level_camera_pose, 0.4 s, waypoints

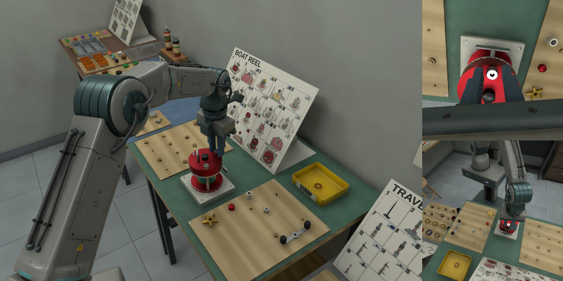R -16 607 747, -1 100 -1, 69 0 -72, 25. Camera 731, -3 61 79, 100 5 0
R496652437499600499569500428025

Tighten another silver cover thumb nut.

R496652437499600499600501507025
